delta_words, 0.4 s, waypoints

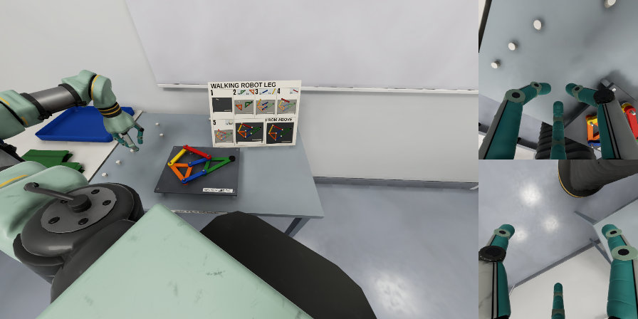R 450 232 61, 0 100 0, -39 0 92, 142, tips 0 -82 147, 71 41 147, -71 41 147. L -429 460 470, 0 100 0, 47 0 88, 29, tips 0 22 146, 19 -11 147, -20 -11 147. Base. Head 33 50. Camera 581, 0 76 65, 100 0 0

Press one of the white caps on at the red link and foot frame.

R right 0 L left 125 down 42 away 1 cw 1 open 1t500500500i500500500m500500501 B500500500
